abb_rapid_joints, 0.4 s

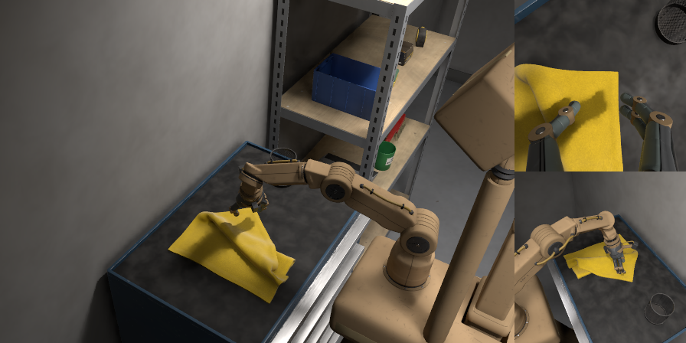R joints -14 58 51 -45 74 130, 522 31 55, 24 -32 -91, -62 -78 11, 52, tips 0 -34 122, 10 33 123, -10 33 123. Torso joints 530. Camera -66 1009 1176, 38 -66 -65, -85 -53 4
MoveAbsJ [-14.2,58.1,51.4,-45.4,74.2,130.4], vmax, fine, tool0;
g_MoveTo 51.8;
Set_thumb [0.0,-33.6,122.4];
Set_index [9.7,32.6,122.9];
Set_middle [-9.7,32.5,123.2];
Set_torso [530.0];

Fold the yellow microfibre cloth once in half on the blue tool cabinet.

MoveAbsJ [-12.6,65.6,40.2,-47.3,76.9,130.6], vmax, fine, tool0;
g_MoveTo 51.9;
Set_thumb [0.0,-34.0,122.5];
Set_index [9.7,33.1,123.0];
Set_middle [-9.7,33.0,123.2];
